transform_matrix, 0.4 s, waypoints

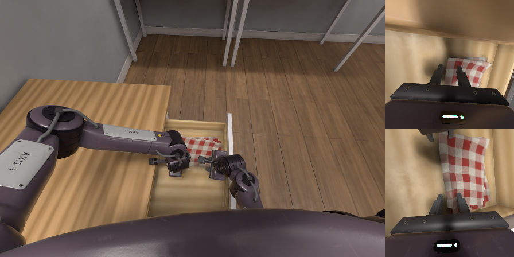R 406 -107 728, 38 25 -89, 92 -21 34, 34. L 431 38 728, 36 9 -93, 92 -18 34, 34. Base. Head -6 57. Camera 124 -7 1477, 54 -5 -84, -10 -100 0
right matrix: 0.107 0.917 0.384 0.406 0.945 -0.214 0.249 -0.107 0.310 0.336 -0.889 0.728; gripper: 0.034
left matrix: 0.134 0.924 0.359 0.431 0.980 -0.177 0.087 0.038 0.144 0.340 -0.929 0.728; gripper: 0.034
base: 0.000 0.000 0.000
head: -0.099 0.999

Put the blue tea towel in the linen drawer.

right matrix: 0.107 0.917 0.385 0.374 0.947 -0.212 0.242 -0.101 0.303 0.339 -0.891 0.748
left matrix: 0.144 0.923 0.358 0.398 0.979 -0.185 0.082 0.044 0.142 0.338 -0.930 0.748
base: 0.000 0.000 -0.001
head: -0.087 0.996
